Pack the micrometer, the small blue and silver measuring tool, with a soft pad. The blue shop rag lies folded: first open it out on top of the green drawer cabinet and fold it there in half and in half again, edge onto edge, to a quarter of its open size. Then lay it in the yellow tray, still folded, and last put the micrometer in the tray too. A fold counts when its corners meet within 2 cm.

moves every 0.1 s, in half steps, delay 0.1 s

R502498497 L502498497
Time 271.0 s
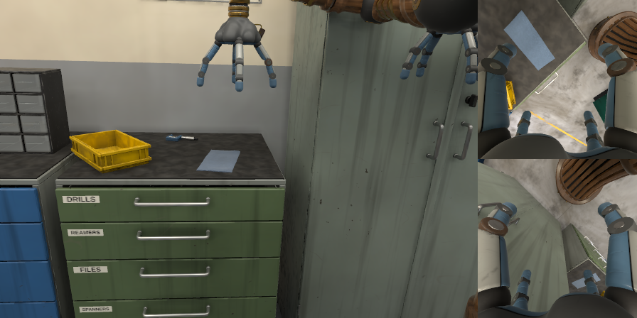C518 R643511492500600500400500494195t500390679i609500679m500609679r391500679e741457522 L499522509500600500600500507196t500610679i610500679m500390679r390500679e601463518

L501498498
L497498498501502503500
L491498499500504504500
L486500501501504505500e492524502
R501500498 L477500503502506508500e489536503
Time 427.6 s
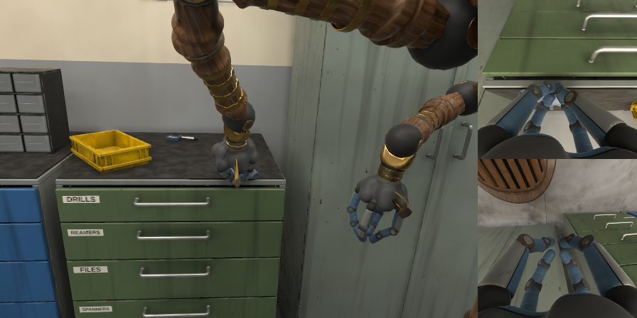C518 R591616454487598512426482565020t500480679i520500679m500520679r481500679e678529513 L498593495496581559434542438005t500503681i510494681m499479675r484494680e485470375

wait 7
L502498497
L502494497e499484513
L504492498
L504488498t500485492i479506487m501509496r521506488
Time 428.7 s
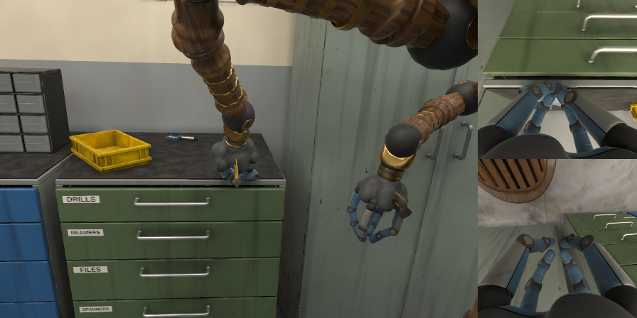C518 R591616454487598512426482565020t500480679i520500679m500520679r481500679e678529513 L498593495496581559433542438004t500504681i510494681m499480675r484494680e486468376

L503482499t500490495i485506491m501503499r515506492
L501476505498500499500
L501466522488498500500e499434567
L499458537478498498500e504402613
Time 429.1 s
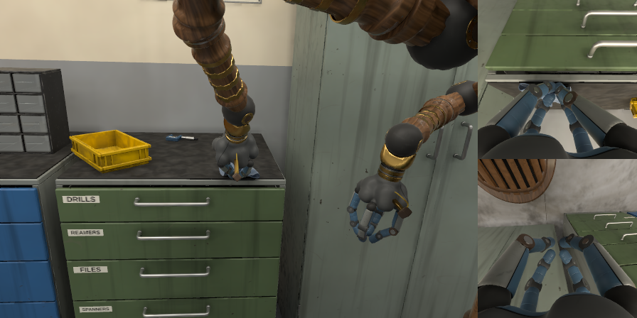C518 R591616454487598512426482565020t500480679i520500679m500520679r481500679e678529513 L497588496496583556434540436006t500504681i511495681m499479676r484494681e486459381

L499458544473498498500t500487493i482505489m501506497r518506490e512396629
L498462541475496499500t500486493i479505488m501508496r520506489e522408621
L499464539477496500500t500484491i477505486m501510495r522506487e524430606
L498466538478496498500t500482490i475505484m501512494r524506486e517462583
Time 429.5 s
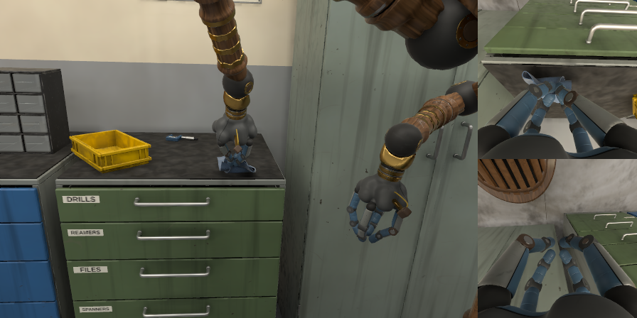C518 R591617455487598512426482565020t500480679i520500679m500520679r480500679e678529513 L497580505496592539436528428005t500504681i510495681m499479676r484494680e490440406

L497468543476496497500t500481489i473505482m501514492r526506484e501500559
L498472550473494498500t500483490i475505484m501512494r524506486e486536550
L499478556472494497500t500481489i473505483m501513493r526506484e477560554
L498484557471492494500t500480489i472505482m501514493r527506484e476574563
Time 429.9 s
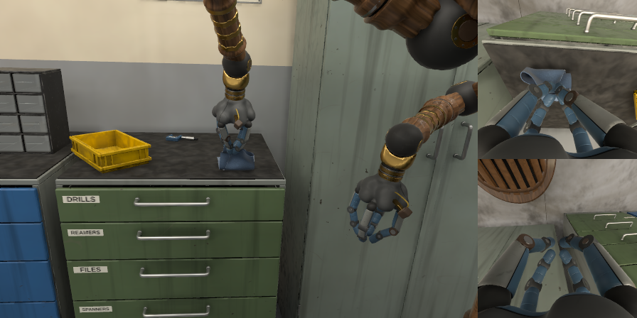C518 R591616454487598512426482565020t500480679i520500679m500520679r481500679e678529513 L496574516497598520440514421004t500504681i510495681m499480675r484494680e489444417

L497492559473492495500e481580573
L497502555476494497500e488576577
L496512549479494499500
L496518545482494498500
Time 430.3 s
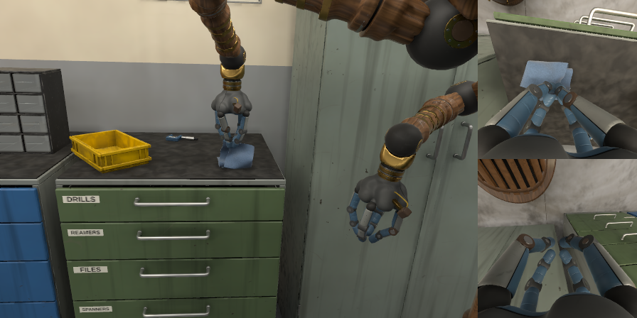C518 R591616455487598512426482565020t500480679i520500679m500520679r481500679e678529513 L494575528500600501444501417004t500503681i510494681m499480675r484494680e486458433

L498520546482494498500t500483490i476506484m501511494r524506486
L496522545482494498500t500485492i478506487m501509496r522506488
L497520543485494498500t500486493i480505488m501507497r520506489
L500510523491496499500t500489495i485505491m501503499r515506492
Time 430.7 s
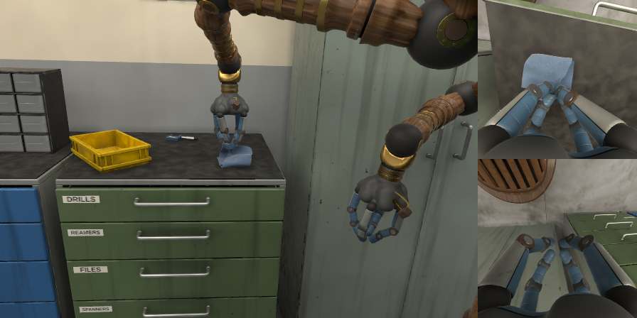C518 R591616454487598512426482565020t500480679i520500679m500520679r481500679e678529513 L493580538503599487448491415005t500504681i510495681m499480676r484494681e490468450

hold
hold
hold
hold
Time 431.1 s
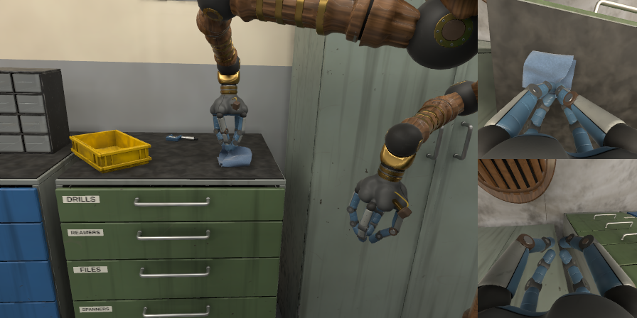C518 R591616454487598512426482565020t500480679i520500679m500520679r481500679e678529513 L493580538503599486448490415006t500504681i511495681m499479676r484494681e490469452

hold
L503500502e505500510
Le505500510
hold
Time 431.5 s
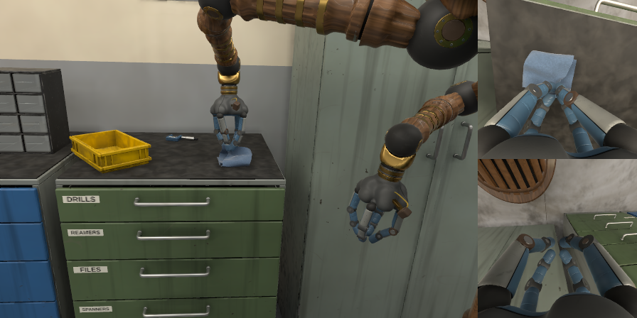C518 R591616455487598512426482565020t500480679i520500679m500520679r481500679e678529513 L494580539503599486448490415006t500504681i511495681m499479676r484494681e491468453

hold
hold
L500498500
L495506509496500500500
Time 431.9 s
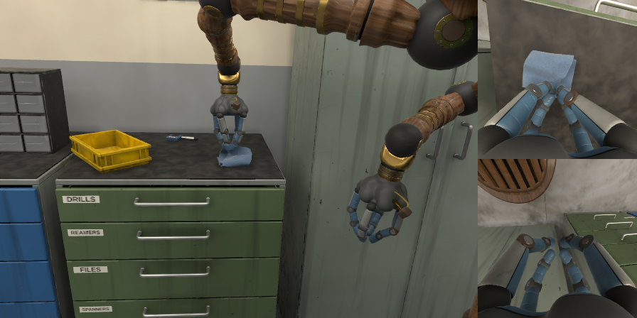C518 R591616454487598512426482565020t500480679i520500679m500520679r481500679e678529513 L493580539503599486448490415006t500504681i511495681m499479676r484494681e491468453

L491512515492500498500
L487516518490500496500
L487516518491500499500
L492516514493500500500
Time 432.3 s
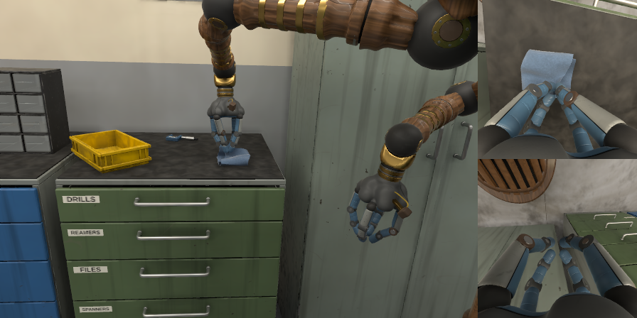C518 R591616455487598512426482565020t500480679i520500679m500520679r481500679e678530513 L490584543505598480448485416006t500504681i511495681m499479676r484494681e494475460

L495516509493500500500t500487493i482505489m501506497r518506490
L497518505t500489494i484505491m501504498r515506492
L498518503497500501500
L500512500t500488494i483505491m501505498r516506492
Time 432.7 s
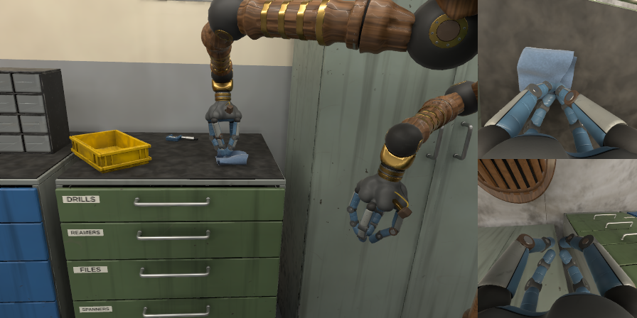C518 R591616454487598512426482565020t500480679i520500679m500520679r481500679e678529513 L489588545506597476448482416006t500505681i511495681m499479676r484495681e496480465

Lt500486493i481505489m501508497r519505490
Lt500489494i484505491m501504498r515505492
hold
hold
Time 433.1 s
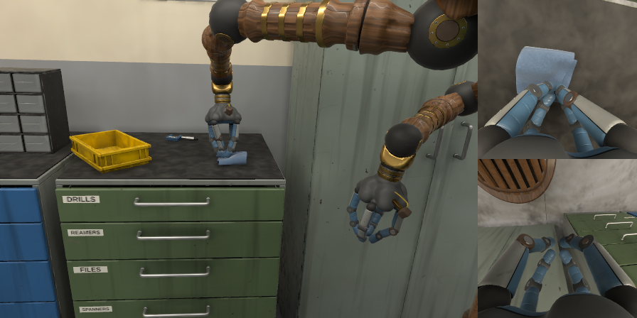C518 R591616454487598512426482565020t500480679i520500679m500520679r481500679e678530513 L489589545506597475448482416006t500505681i511495681m499479676r484495681e496480466

hold
L502498497
L502496497
L502496497
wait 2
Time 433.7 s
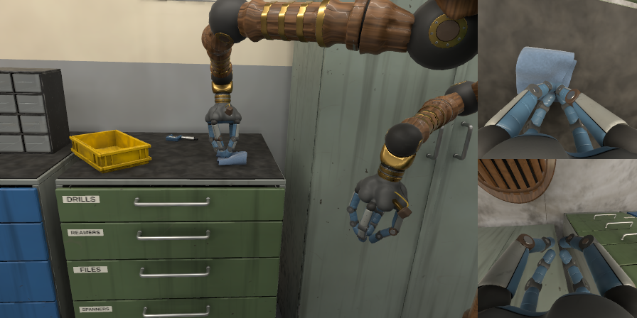C518 R591616454487598512426482565020t500480679i520500679m500520679r481500679e678530513 L489589545506597475448482416006t500505681i511495681m499479676r484495681e496480466

L501496503
L498494508
L496494510
L496496510
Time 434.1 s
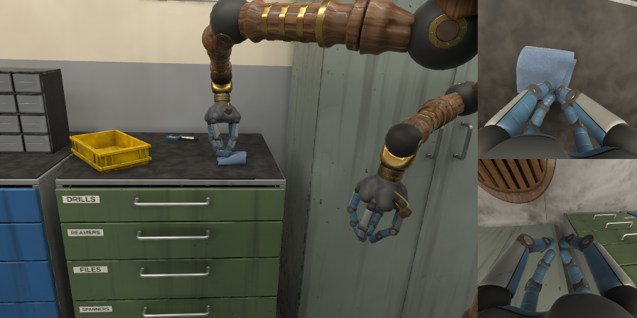C518 R591616454487598512426482565020t500480679i520500679m500520679r481500679e678530513 L488588546506597475448482417006t500505681i511495681m499479676r484495681e497481467

hold
hold
L504498498
hold
hold
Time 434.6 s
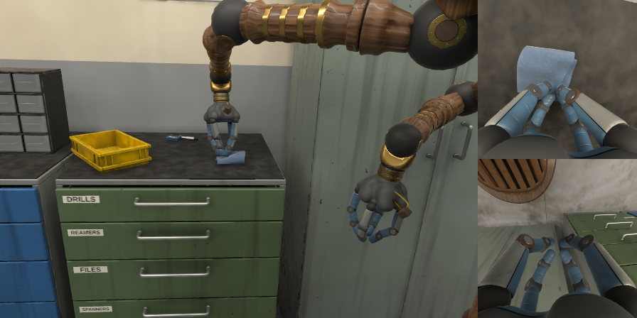C518 R591616454487598512426482565020t500480679i520500679m500520679r481500679e678530513 L487588547506597475448482416006t500505681i511495681m499479676r484495681e497482468

hold
L503498499t500492496i488504493m501502499r512505493
L502496501t500507501i502504497m501496501r500505497e509502515
L502496501t500521499i518504498m501489502r486505498
L501496503t500528498i525504501m501487503r481505499
L501496503t500525497i521502500r481502500
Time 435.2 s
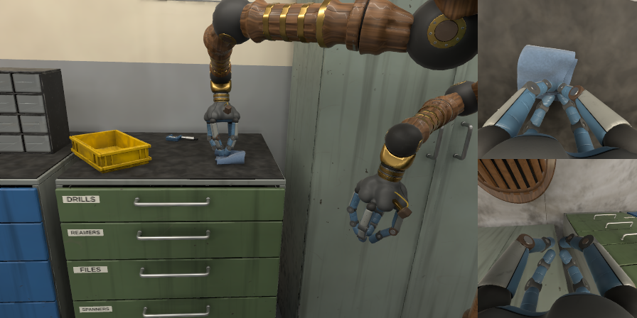C518 R591616454487598512426482565020t500480679i520500679m500520679r481500679e678530513 L487588548506597475448482417025t500517681i518498679m499473677r479499678e498481469

L502494501500500500500t500513498r489501501
L502496501r496500500
L502496501
L502496501
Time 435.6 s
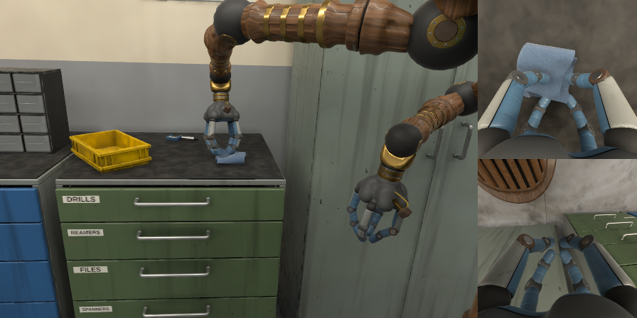C518 R591616454487598512426482565020t500480679i520500679m500520679r481500679e678530513 L487588549506597475448482417050t500535679i534500679m500466679r465500679e499481470

L502496501
L503496502
L502496504
hold
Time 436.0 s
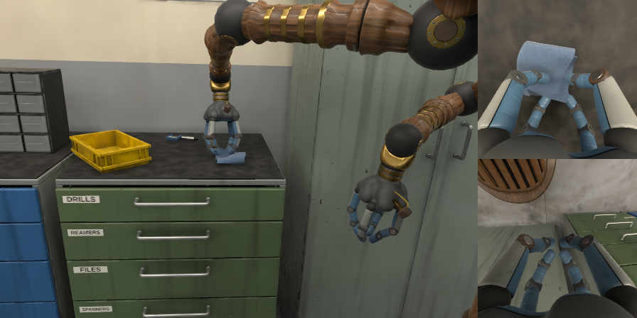C518 R591616454487598512426482565020t500480679i520500679m500520679r481500679e678530513 L487588550506597475448482417050t500535679i535500679m500466679r465500679e499482471

L502494501
L502484504
L501472505
L505464499506504501500
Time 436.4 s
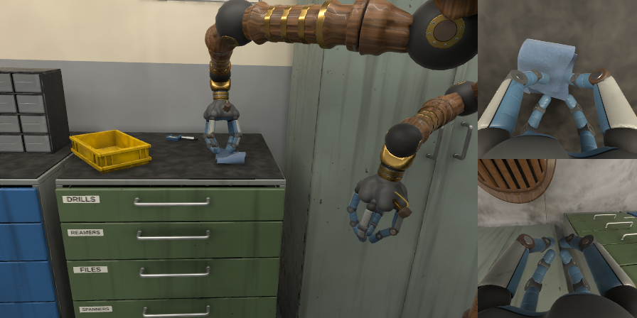C518 R591616454487598512426482565020t500480679i520500679m500520679r481500679e678530513 L487586551506597475448482417050t500535679i535500679m500466679r465500679e500481471

L509460489514506504500
L514456473521508504500e469444436
L516456465524510503500e467442424
L511470474517506503500e477474449
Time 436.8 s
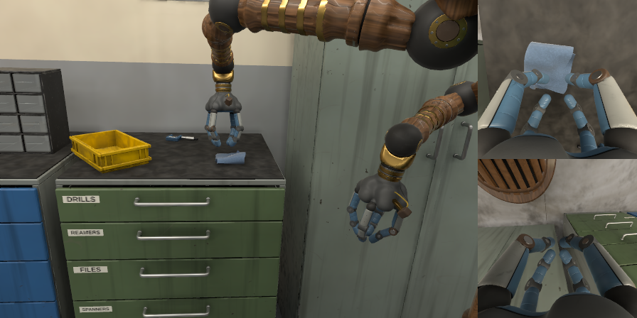C518 R591616454487598512426482565020t500480679i520500679m500520679r481500679e678529513 L489577548502599487444490418050t500535679i535500679m500466679r465500679e493468457

Le494500487
hold
hold
hold
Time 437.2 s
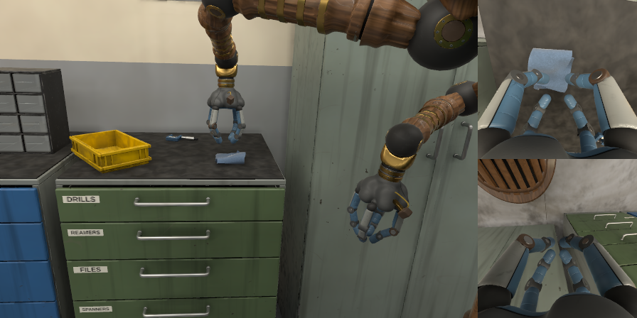C518 R591616455487598512426482565020t500480679i520500679m500520679r481500679e678530513 L489575547501600492443494418050t500535679i535500679m500466679r465500679e492467455

hold
L501494494
L503494495
hold
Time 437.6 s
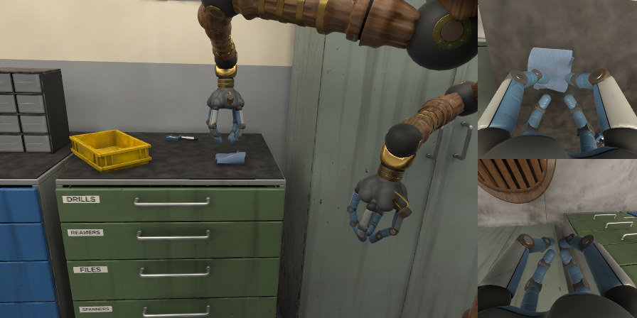C518 R591616454487598512426482565020t500480679i520500679m500520679r481500679e678530513 L489575546501600492443494418050t500535679i535500679m500466679r465500679e492467454

hold
L502498497
L502498497
L499500497498508499500t500499500i498500500m500502500r501500500
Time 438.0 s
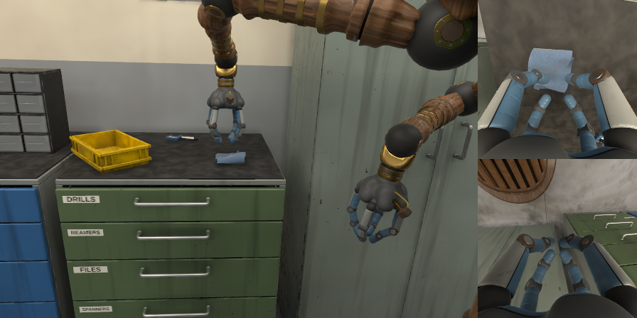C518 R591616454487598512426482565020t500480679i520500679m500520679r481500679e678530513 L489575546501600491443494418050t500535679i535500679m500466679r465500679e492467454

L497506498496520500500t500495498i493500497m500507497r506500498
L497510498494526499500t500498500i498500500m500501500r501500500
L498512496494528499500t500497499i495500498m500505498r504500498
L497512498494530499500t500494498i490500496m500510496r509500496e509518524
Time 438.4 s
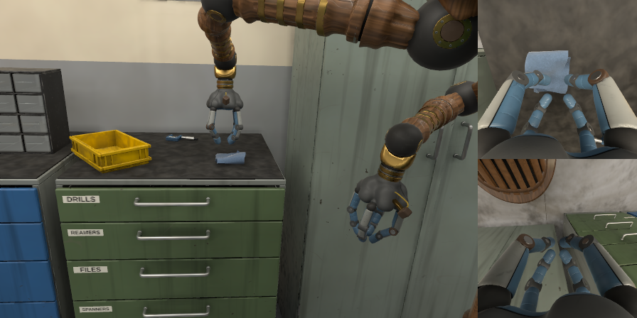C518 R591616454487598512426482565020t500480679i520500679m500520679r481500679e678530513 L488577546501599488431492428044t500532678i531500678m500469678r468500678e492471457

L497512498493530500500t500501501i502500501m500498501r499500501
L497510498493530500500
L498512496494530499500t500504502
L495512497496528500500
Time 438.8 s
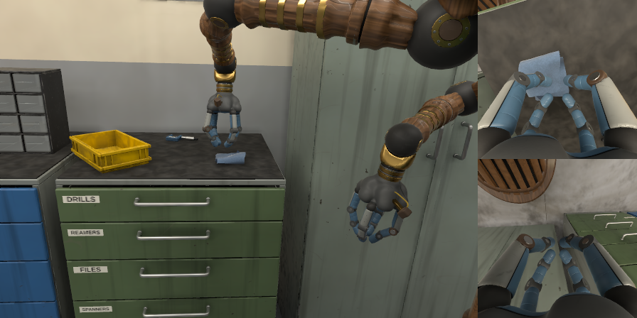C518 R591616454487598512426482565020t500480679i520500679m500520679r481500679e678529513 L487580546498598483416489447044t500532679i531500678m500469678r468500678e494474460

L495510497496528500500
L498508496496522500500e510512522
L501502498497510501500e510504518
hold
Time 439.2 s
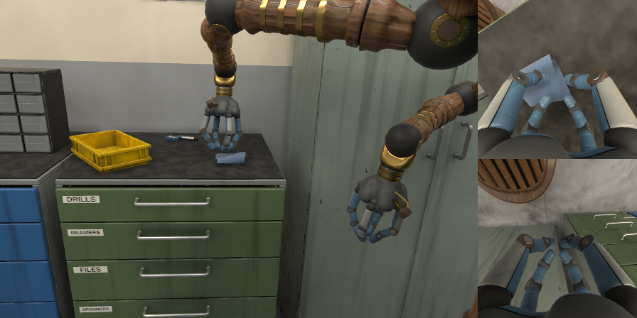C518 R591616454487598512426482565020t500480679i520500679m500520679r481500679e678530513 L485583546496598480407489464046t500533679i533500679m500468679r467500679e495475463

hold
hold
hold
hold
L503500499
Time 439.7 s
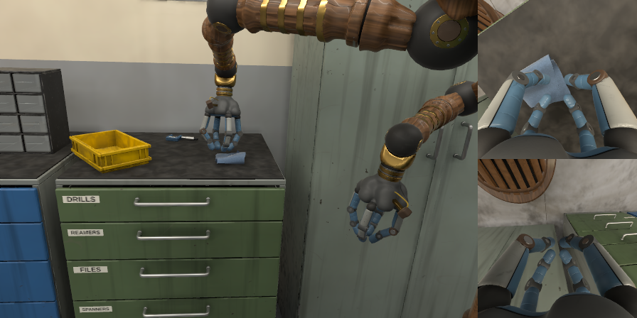C518 R591616454487598512426482565020t500480679i520500679m500520679r481500679e678530513 L485583546496598480407488464046t500533679i533500679m500467679r467500679e495475463

hold
hold
hold
L501504498
L501514498498500499500
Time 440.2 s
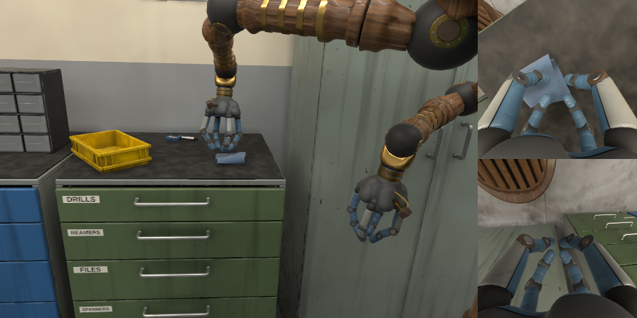C518 R591616454487598512426482565020t500480679i520500679m500520679r481500679e678530513 L485584546496598480407488464046t500533679i533500679m500467679r467500679e495476463

L501518498
L503516499
L503516499501500498500
L501516498
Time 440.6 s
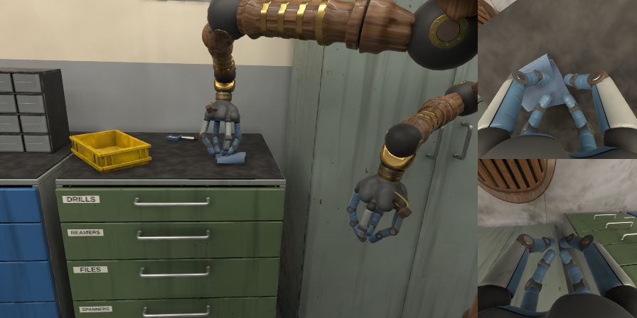C518 R591616454487598512426482565020t500480679i520500679m500520679r481500679e678530513 L485588546497598479407489464046t500533679i533500679m500467679r467500679e495479464

L501508498
hold
Lr499500501
hold
Lt500497500i497500500m500502500r501500501
L503500499498500499500t500491500i492500500m500508500r506500501
L502500501t500488500i488500500m500512500r511500501
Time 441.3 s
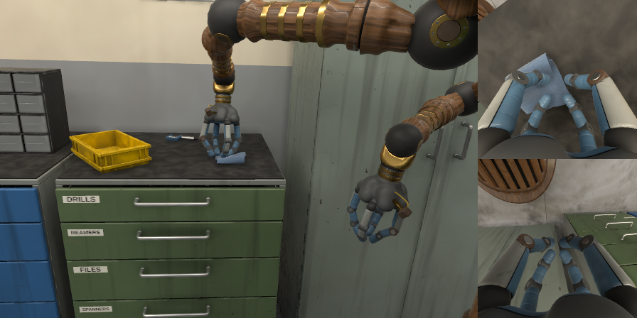C518 R591616454487598512426482565020t500480679i520500679m500520679r481500679e678530513 L485590546497598479407490464043t500531679i532500679m500468679r469500678e495481465

L501500503t500492500i492500500m500509500r508500500
L498500503498500499500t500492496i488500494m500511495r511499495
L500500504499500497500t500498500i497500500m499502500r502499500
L501500503t500496499i494500498m499506498r505500498
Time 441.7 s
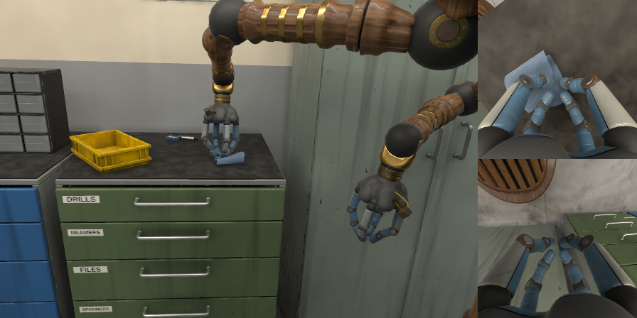C518 R591616454487598512426482565020t500480679i520500679m500520679r481500679e678530513 L485590548499598478407491464019t500519677i519500677m501481677r481500677e496482466

L499498502498500499500t500489495i485500492m500516492r515500492
L501498503t500500501i500500501m500499501r499500502
L500498504499500497500t500498499i497500499m500503499r503500499
L500498504t500498499i497500499m499504498r503499499
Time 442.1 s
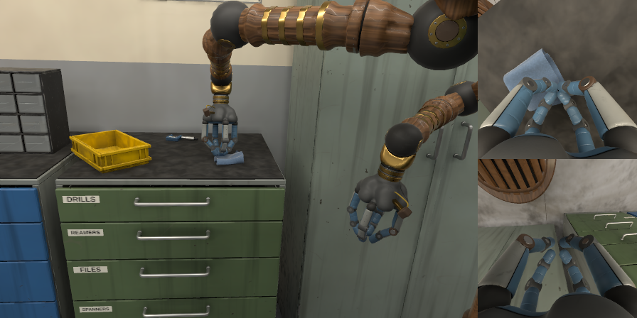C518 R591616454487598512426482565020t500480679i520500679m500520679r481500679e678530513 L484590549500597477407492464010t500515677i513500675m501486676r486501676e497484468

Lt500504502i505500503m500496503r496500503
L503496499500500500500t500505503m499494504r494499504
Lt500506503i507500504m499493504r493499504
Lt500502501i503500501
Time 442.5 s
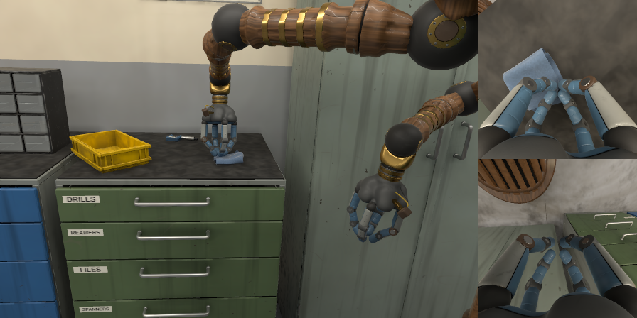C518 R591616454487598512426482565020t500480679i520500679m500520679r481500679e678530513 L484590550501597477407493464016t500518679i517500678m500483678r484500678e498484468

Lm500496502r495500502
hold
L502500497m500496501
L502500497501500503500r495500502
L504496498507500516500r495501502
L507494497512500526500e496460491
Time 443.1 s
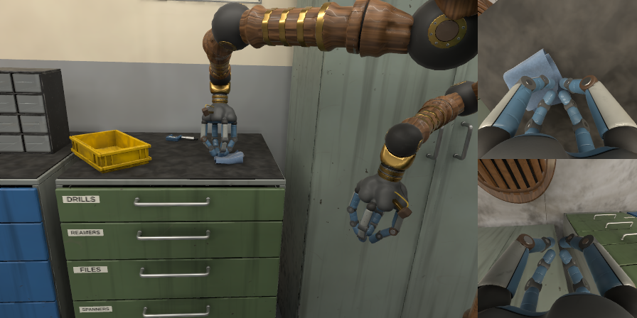C518 R591616454487598512426482565020t500480679i520500679m500520679r481500679e678530513 L484590550499598478407491464020t500520679i519500679m500481678r482499678e497482467

L508492495513500529500
L507490497512500526500
L503486499507500516500r502500499
L498480499m500501500r503500499
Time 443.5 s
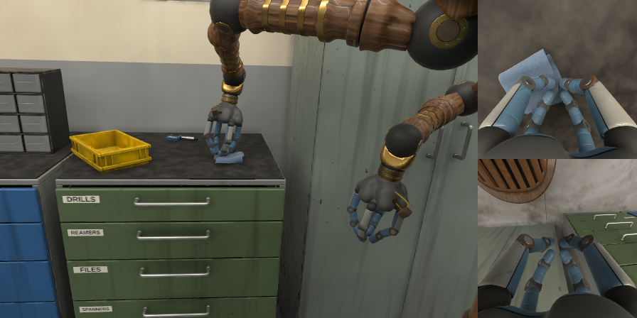C518 R591616454487598512426482565020t500480679i520500679m500520679r481500679e678530513 L484589550479597487410476463022t500520679i519500679m500478679r478500680e497473465

L497476501m500502500
L498478499m500503499
L501486498
hold
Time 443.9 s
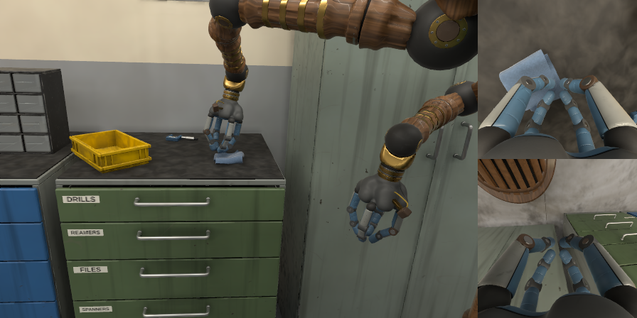C518 R591616454487598512426482565020t500480679i520500679m500520679r481500679e678530513 L483585550479597487411475463020t500520679i519500679m500480679r480500679e496471464

hold
hold
R491508506 L501488494499510490500t500505500i506500500m500494500r495500500
R482516515 L505478489499520478500t500511500i511500500m500489500r489500500e486510480
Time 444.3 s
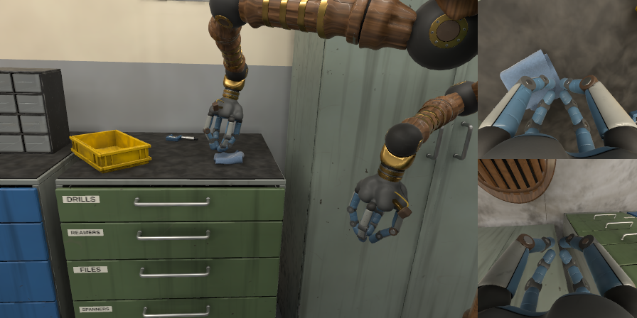C518 R590617455487598512426482565020t500480679i520500679m500520679r481500679e678530513 L483584550481597487409478466021t500521679i520500679m500480679r480500679e496472463

R478518517 L504474486498522473500t500514500i515500500m500485500r485500500e486514480
R478516517500500500500 L506478487497522475500e491516485
R478516517 L507482488497526477500
R480516518 L509486485499528483500
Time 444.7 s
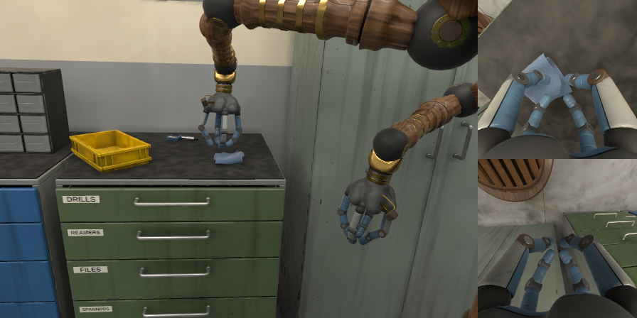C518 R585622459487599511426483565020t500480679i520500679m500520679r481500679e676531512 L485579547498599487401496484049t500534679i534500679m500466679r466500679e493473458

R480518518 L513490482499530490500
R478518517 L515492479500532493500
R478516517 L516496477499534495500e496500491
R480516518 L516498474500534496500
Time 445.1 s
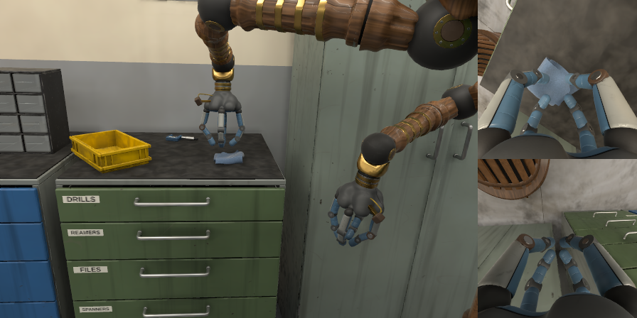C518 R580626464487599511426483565020t500480679i520500679m500520679r481500679e674532511 L488578543501599486400502509050t500534679i535500679m500465679r465500679e491473454

R480516518e487500494 L515496476500532496500
R478518517e485500493 L515496476500532496500
R478518517e486504492 L516496477500534496500
R482516515e488506493 L516498477499534495500
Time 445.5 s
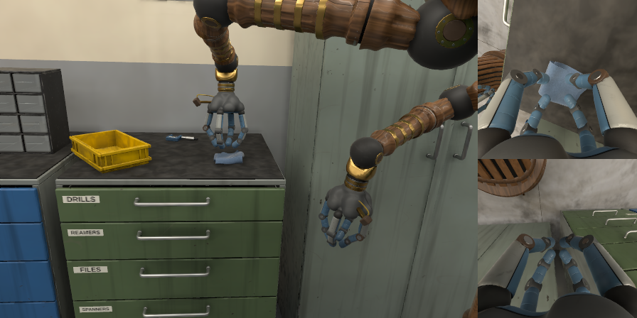C518 R574630468487599511426483565020t500480679i520500679m500520679r481500679e671533509 L490578538501599487406505535050t500534679i535500679m500465679r465500679e489472449

R490508508 L516496477499534495500
L517496475500534496500
L517496475500534496500
L516498477500530496500e496502491
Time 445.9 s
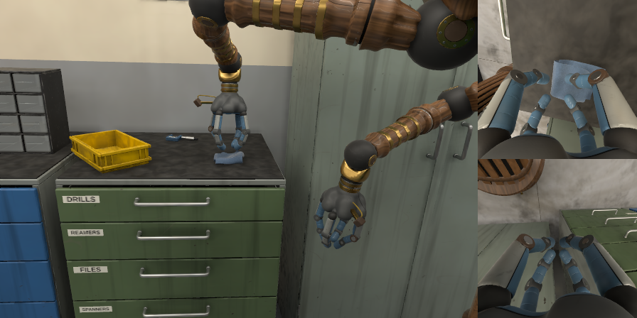C518 R573631470487598511426483565020t500480679i520500679m500520679r481500679e670533509 L494578533501599486420509559050t500534679i535500679m500465679r465500679e487472444

R501498498500500500500 L508498486499518497500
hold
hold
L504498498
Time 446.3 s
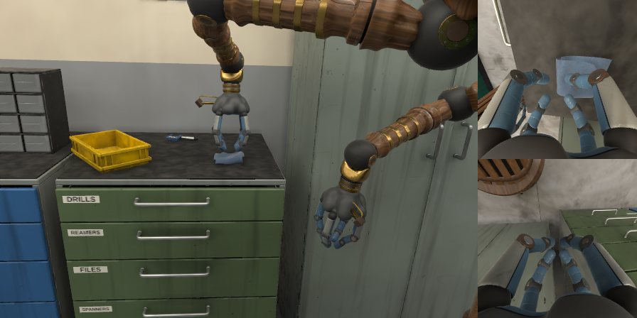C518 R573631470487599511426483565020t500480679i520500679m500520679r481500679e670533509 L494578532501599486425510565050t500534679i535500679m500465679r465500679e487472444

L502500501498500499500t500503500i502500500m500498500r498500500
R504498498 L493508519488500500500
L487518537478500498500m500498500
L490526539478500498500
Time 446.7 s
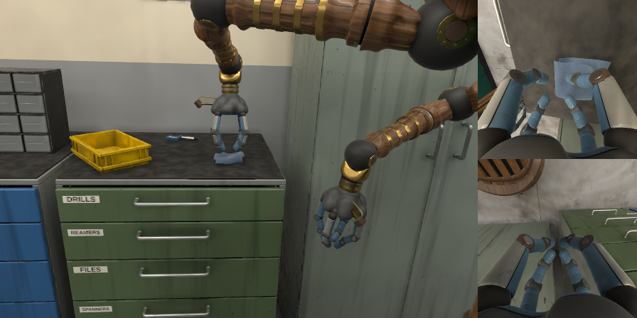C518 R573631469487599511426483565020t500480679i520500679m500520679r481500679e670533509 L493580536502597478425516564054t500537679i537500679m500464679r463500679e490476453

L495526527483500501500
L498522511490500501500
L500518500e513516524
L500518496e508512517
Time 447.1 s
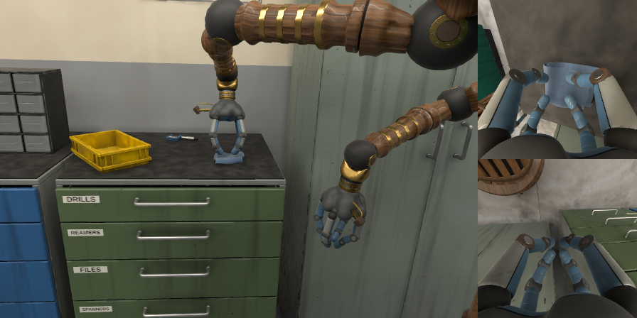C518 R573631470487599511426483565020t500480679i520500679m500520679r481500679e670533509 L491586540503595469425523562055t500537679i537500679m500463679r463500679e494482463

L503514499e506514509
L503510499e505514508
Le503512507
hold
